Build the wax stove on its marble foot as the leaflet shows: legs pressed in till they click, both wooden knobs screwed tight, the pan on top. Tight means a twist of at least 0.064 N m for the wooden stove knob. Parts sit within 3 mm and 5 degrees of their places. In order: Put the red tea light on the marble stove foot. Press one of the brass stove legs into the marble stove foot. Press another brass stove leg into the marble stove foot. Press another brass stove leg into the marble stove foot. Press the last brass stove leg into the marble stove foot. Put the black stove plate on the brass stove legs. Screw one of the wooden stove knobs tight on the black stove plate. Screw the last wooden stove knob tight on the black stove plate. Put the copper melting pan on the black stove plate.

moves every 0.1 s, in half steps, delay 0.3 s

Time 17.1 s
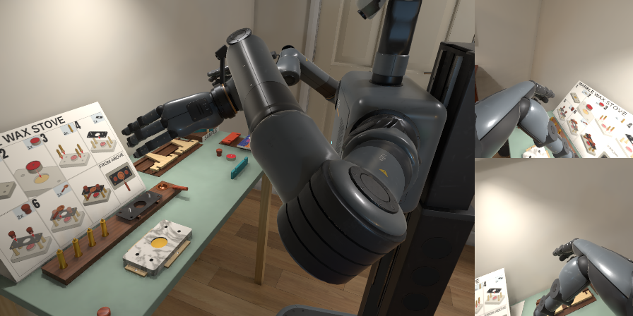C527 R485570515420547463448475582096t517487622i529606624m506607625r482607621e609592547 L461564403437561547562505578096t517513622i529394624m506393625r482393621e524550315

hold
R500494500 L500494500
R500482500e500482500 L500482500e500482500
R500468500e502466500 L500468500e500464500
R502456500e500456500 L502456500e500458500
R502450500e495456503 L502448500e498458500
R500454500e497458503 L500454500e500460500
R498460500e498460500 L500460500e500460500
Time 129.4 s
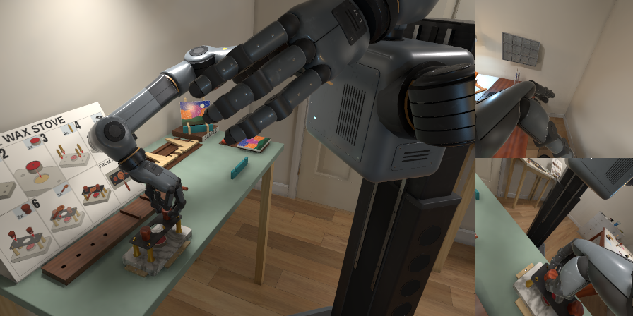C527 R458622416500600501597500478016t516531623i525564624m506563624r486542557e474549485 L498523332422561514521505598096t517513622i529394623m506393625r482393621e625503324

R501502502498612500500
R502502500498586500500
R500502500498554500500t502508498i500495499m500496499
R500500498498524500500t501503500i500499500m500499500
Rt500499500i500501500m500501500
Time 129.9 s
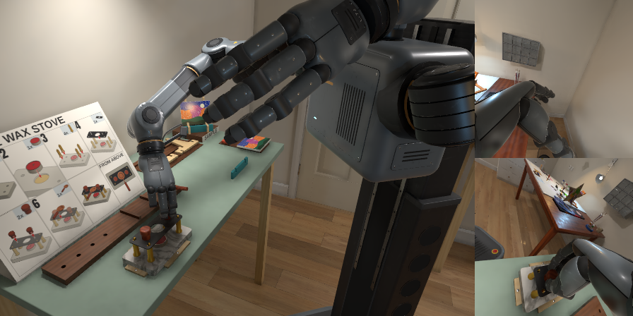C527 R458622417501600501528501404016t516531623i525564624m506563624r486542557e484546510 L498523332422561514521505598096t517513622i529394623m506393625r482393621e625503324

R500500498500492500500i500501500m500502500
R500500498500480500500t500499500i500502500m500502500
R499500498500460502500t500498500i500503500m500503500
R498500500500438502500t500494500i501506500m500506500r500499501
R498500500500416500500t500492500i501507500m500507500r500499505
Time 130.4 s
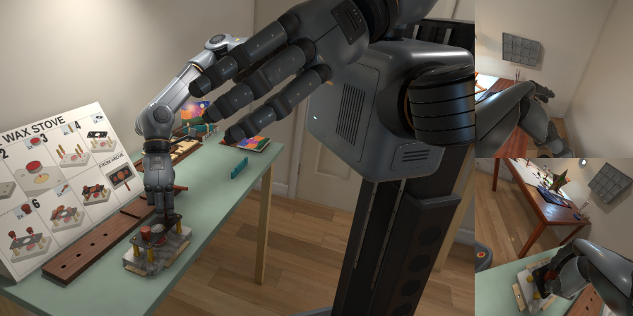C527 R459622417501600501515501401020t516529623i525565624m506564624r486542557e486543513 L498523332422561514521505598096t517513622i529394623m506393625r482393621e625503324

R498500500500398498500r500498506
R498500500500392500500m500503500r500498506
R498500500502390500500r500499505
R500498500502388500500
R499498498502390500500r500501502
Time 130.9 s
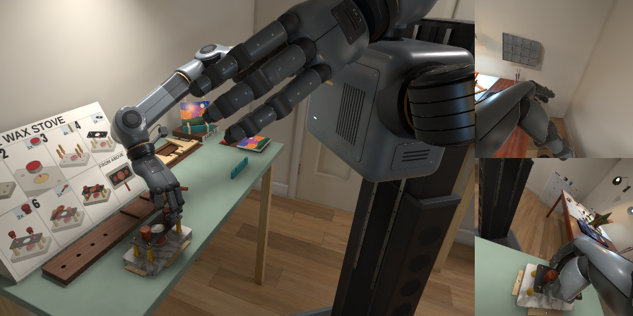C527 R458622416501600499579499438035t516521624i526573625m506572624r487540562e480549501 L498523332422561513521505598096t517513622i529394623m506393625r482393621e625503324

R498500500501390502500
R500500500501390502500e488470425
R500498500501390502500
R498498500501390502500
R498500500501390502500
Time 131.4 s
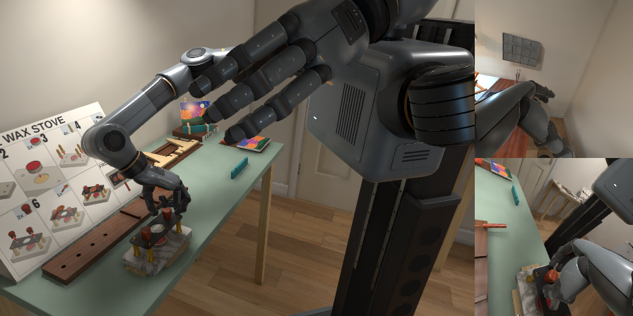C527 R458622416501600499593499538037t516520624i526574625m506573624r487540566e473548477 L498523332422561513521505598096t517513622i529394623m506393625r482393621e625503324

R498500500501388502500
R500498502501388502500
R500498500501390502500
R500498500500390502500
R502500500500390500500
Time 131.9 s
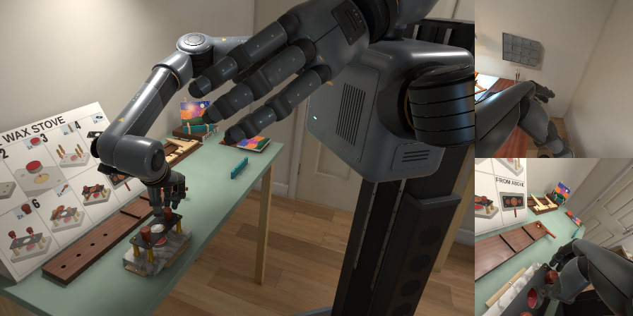C527 R458622416501600500513500599037t516520624i526574625m506573624r487541566e472539466 L498523332422561514521505598096t517513622i529394623m506393625r482393621e625503324

R502500500500390500500
R502500500500392500500
R502498500500392500500e513450555
R502498500500390500500t500503500i500498500m500498500
R502498500500392500500t500505500i500495500m500496500
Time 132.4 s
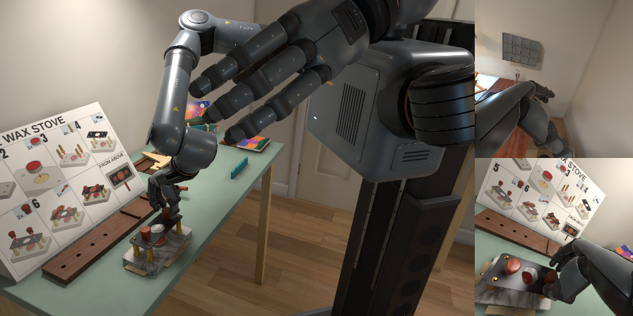C527 R458622416501600501420500560037t516520624i526574625m506573624r487541566e473526472 L498523332422561514521505598096t517513622i529394623m506393625r482393621e625503324

R501500502498396500500
R500500502498414500500t500501500i500499500m500500501e524472553
R500500502498440500500t501506499i500498500m500498500r500500499
R498498500498468500500t500501500i500499500m500499500r500500501
Rt501505499i500497499m500497499r500500499
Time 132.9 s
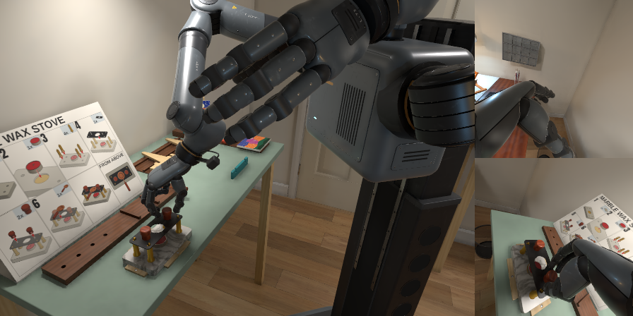C527 R458622416500600501407501464028t516525624i526569625m506570624r487541566e478515490 L498523332422561514521505598096t517513622i529394623m506393625r482393621e625503324

Rt500498500i500499500m500499500r500500501
hold
Ri500499501m500498501
Rt500498500i500496500m500496500
Ri500495500m500495500
Ri499494500m500495500
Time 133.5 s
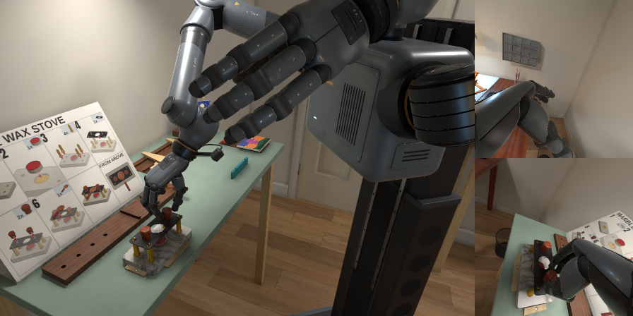C527 R458621416500600501417500445025t517526623i525568624m506568624r487540567e480512494 L498523332422561514521505598096t517513622i529394623m506393625r482393621e625503324

Ri500495500m500495500
Ri500500499m500495500
Rt500499501i500502500m500495500
Rt500502500i500497499m500499499
Rt501507499i499494499m500498498r500500498
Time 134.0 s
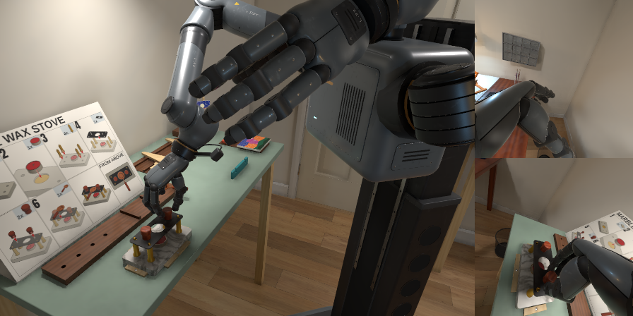C527 R458621416500600501416500445020t517525623i525562625m506561625r487541567e480512494 L498523332422561514521505598096t517513622i529394623m506393625r482393621e625503324

Rt501511497i499492498m500496497r500500497
R502500500500504500500t501508498i500494498m500496498
R502500500500522500500i499493499m500496499r500500497
R502500499500546500500t501507499r500500497
R502500499500576500500t501509498i499493498m500495498r500500497e479524453
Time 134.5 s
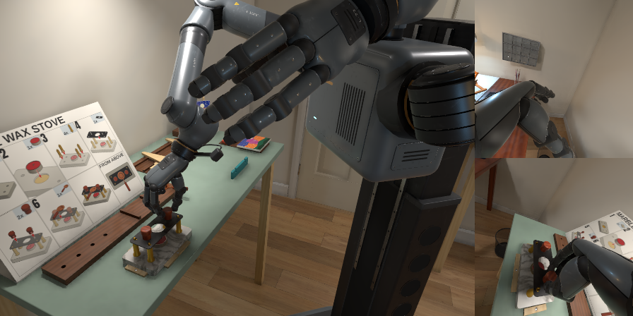C527 R458621416500600501416501445017t517527623i525561624m506560624r487541565e480512494 L498523332422561514521505598096t517513622i529394623m506393625r482393621e625503324

R502502499500600500500t501511498i499492498m500494498r500500497
R500502498502612500500t502512497i499492497r500500497
R500502498502614499500
R501502496500614498500r500501498
R501502496500614500500r500501498
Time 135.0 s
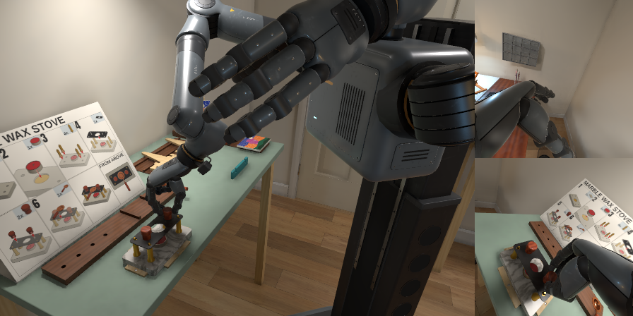C527 R458621416500600500400500507016t516527623i525560625m506559624r487541560e476517486 L498523332422561514521505598096t517513622i529394623m506393625r482393621e625503324

R501502496502614500500e494546449
R501500496500614500500
R499502496500614500500r500501499
R499502498500614500500
R499502498500614500500
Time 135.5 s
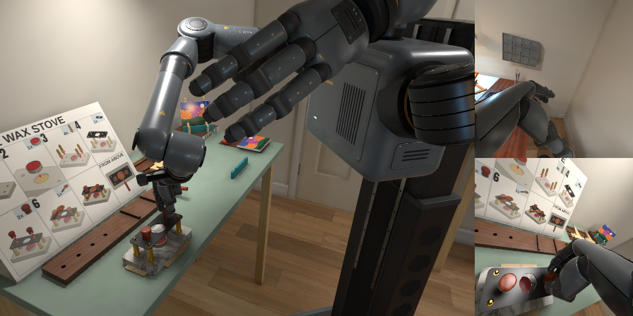C527 R458621416500600501459499591016t516527623i525560625m506559625r487542557e472530469 L498523333422561514521505598096t517513622i529394623m506393625r482393621e625503324

R497502497498614500500
R497502497498614500500
R496502499498616500500
R496502499498616500500
R496502499500614500500
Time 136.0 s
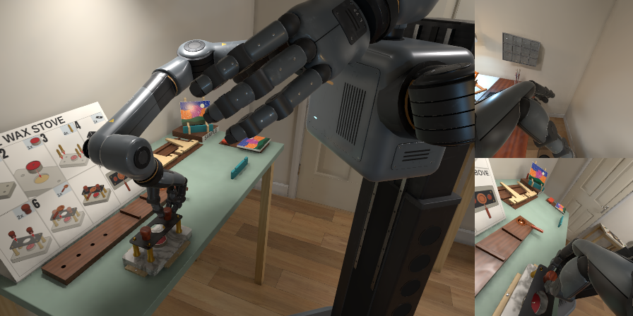C527 R459621416501600501561499579016t516528623i525561625m506559625r486543556e472543467 L498523332422561514521505598096t517513622i529394623m506393625r482393621e625503324

R496502499500614500500
R498502501500614502500e520506594
R498502501498614501500
R498502501498614500500
R498502501498616500500
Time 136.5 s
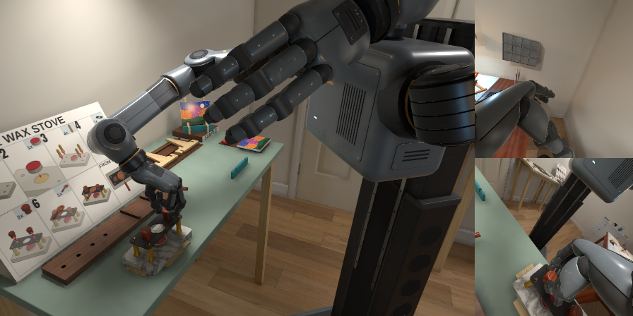C527 R459622416501600501599500484016t517528623i525561625m506559625r486543556e475551483 L498523332422561514521505598096t517513622i529394623m506393625r482393621e625503324

R500500502498610500500
R500500502498584500500
R500500502498554500500t502508498i499493498m500496498
Rt501503499i500498499m500499499
Rt500499500i500501500m500501500
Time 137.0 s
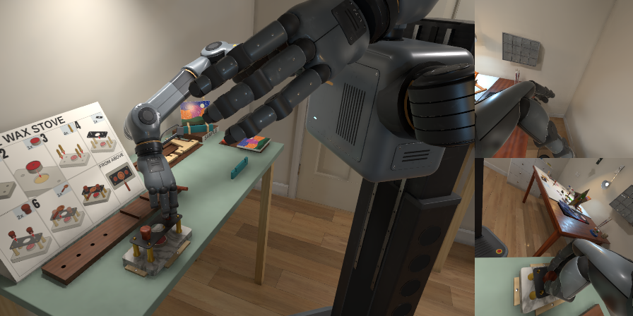C527 R459622416501600501544501410016t517527623i525560625m506559625r486543556e484548508 L498523332422561514521505598096t517513622i529394623m506393625r482393621e625503324

R500500502500494500500t500499500i500501500m500501500
R500500500500482502500t500498500i500502500m500502500
R500500500500460502500t500498500i500502500m500502500
R500500502500438500500t500495500i501507500m500507500r500499502
R498500500500416500500t500492500i501512499m500515499r500499505
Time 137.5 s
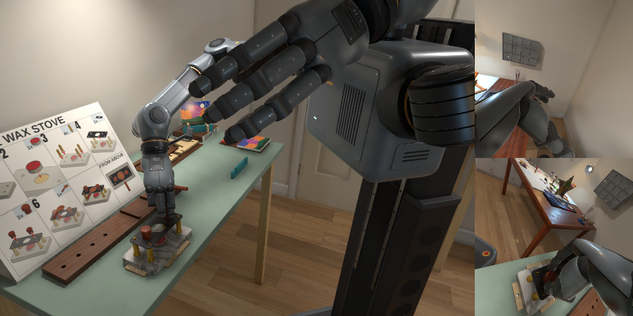C527 R459622416501600500523500403019t517526623i525562625m506560625r486543556e486546512 L498523332422561514521505598096t517513622i529394623m506393625r482393621e625503324

R498500500502400500500t500495501i501509500m500513500r500499505
R499500498502394500500t500499501m500506500r500499506
R499500498502392500500r500499505
R499500498502392500500r500499504
R498498500502392500500m500499500r500500503
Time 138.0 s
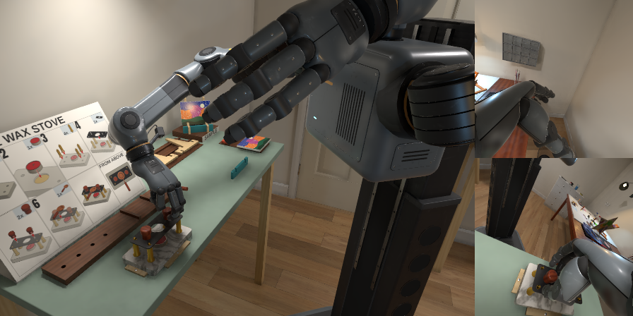C527 R459622416500600500577500437038t517519623i526573624m506574624r487541560e480551500 L498523332422561514521505598096t517513622i529394623m506393625r482393621e625503324

R500498500502390500500
R500498500501392502500
R499500498501392502500
R499500498501392502500e496460458
R500500500501392502500
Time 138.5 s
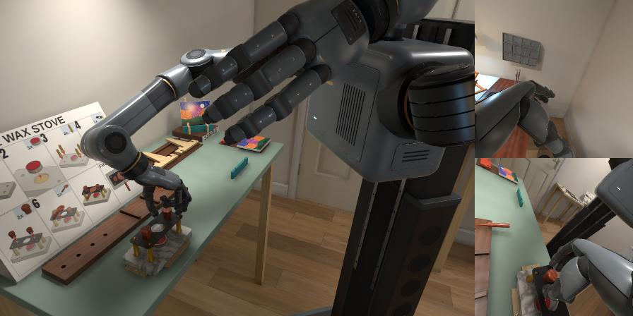C527 R458622416501600499590499543038t517520624i526574625m506574624r487540567e473549476 L498523332422561513521505598096t517513622i529394623m506393625r482393621e625503324

R500498500501390502500
R500500500501392502500
R500498500500392502500
R500498500500392500500
R502500500502392500500
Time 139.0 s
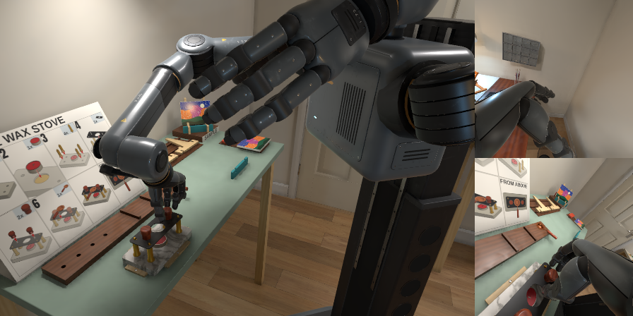C527 R458622416501600500509500600038t517520624i526574625m506574624r487541567e472539466 L498523332422561514521505598096t517513622i529394623m506393625r482393621e625503324

R502500500500394500500
R502498499500394500500
R502498500500392500500
R502500500500394500500t500504500i500496500m500497500
R502500500498394500500t500505500i499494500m500495500e524458570
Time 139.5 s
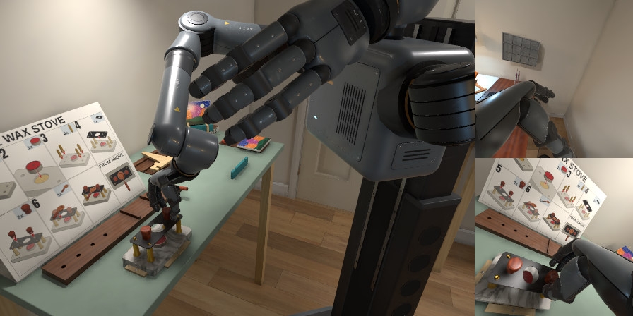C527 R458622416501600501425500567038t517520624i526574625m506574624r487541567e472527473 L498523332422561514521505598096t517513622i529394623m506393625r482393621e625503324

R501498502498398500500m500495500
R500498502498416500500t500504499m500498499
R500500502498440500500t500501500m500499500
R498500501498468500500
hold
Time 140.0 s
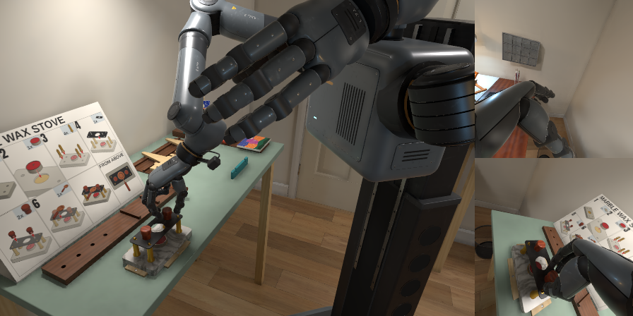C527 R459622416500600501407500464028t517525624i525569625m506569624r487541567e478515490 L498523332422561514521505598096t517513622i529394623m506393625r482393621e625503324

hold
hold
R500500500t500503500i500496500m500498500
Rt500506500i499494500m500495500
Ri499494500
Rt500501500i499494500m500495500
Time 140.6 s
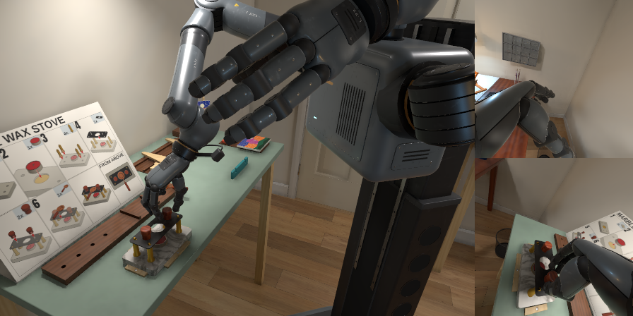C527 R459622416500600500417500445027t517525624i525568625m506568624r487541567e480513495 L498523332422561514521505598096t517513622i529394623m506393625r482393621e625503324

Rt500502499i500498499m500499500
Rt501507498i500497499m500498499r500500499
Rt501513496i500495498m500497498r500500497
Rt501516496i499493498m500495498
R500498500500504500500t501514496r500500497
R500500500500522500500m500494498r500500497
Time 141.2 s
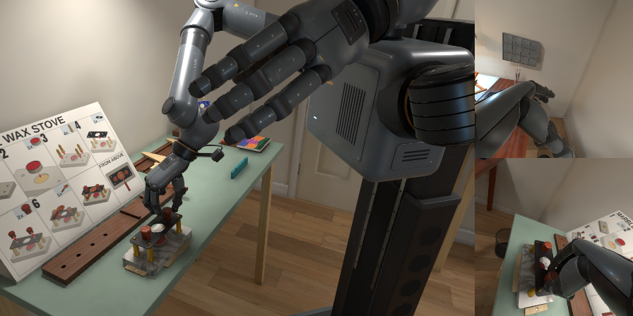C527 R458622416500600500416500445019t517528624i525562625m506564625r487541567e480513495 L498523332422561514521505598096t517513622i529394623m506393625r482393621e625503324

R500500502500546500500r500500497
R498500501502574500500r500500497e480520458
R498502501502598499500
R498502500502608500500r500501497
R498502501502610500500
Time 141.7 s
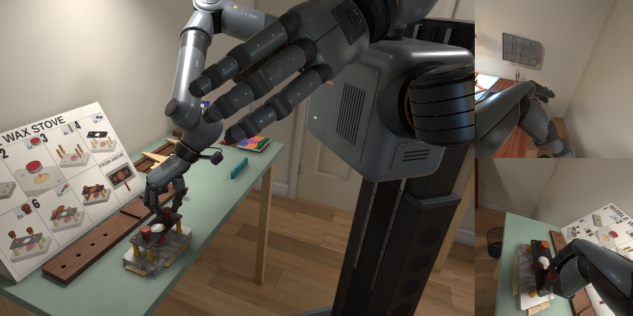C527 R459622416500600500408500461016t516531623i525562625m506564624r487541562e479515494 L498523332422561514521505598096t517513622i529394623m506393625r482393621e625503324

R500500502500610500500
R500500502500610500500t502513497r500501498e490542440
R500500502502608500500
R500500502502608500500
R500500502500608500500
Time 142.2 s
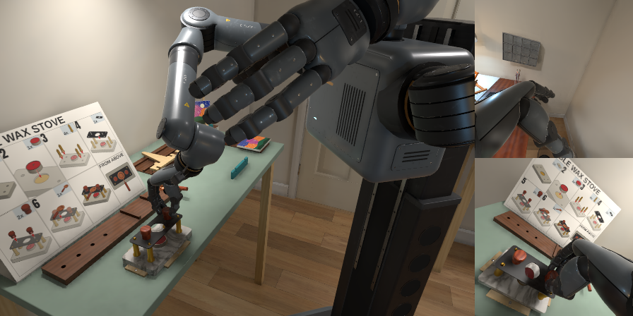C527 R458622416501600500412500547016t516530623i525562625m506564624r487542558e473526476 L498523332422561514521505598096t517513622i529394623m506393625r482393621e625503324

R500502502500608500500e501536486
R501502502500610500500e501526488
R501500502500608500500
R502500500498608500500
R502502500498608500500
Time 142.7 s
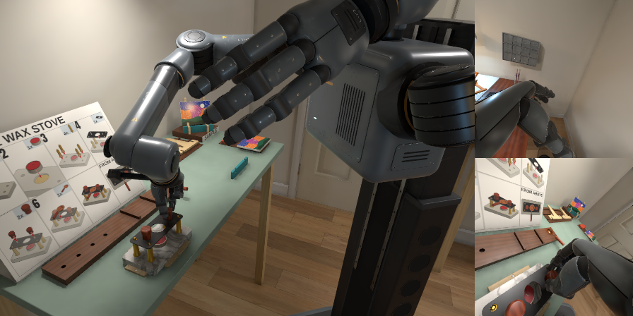C527 R458622416500600501508499600016t516530624i525562625m506564624r486542556e472538466 L498523332422561514521505598096t517513622i529394623m506393625r482393621e625503324

R501502502498610500500
R502500500500608500500
R500500500500610500500
R500500500500610502500
R500500500500608502500
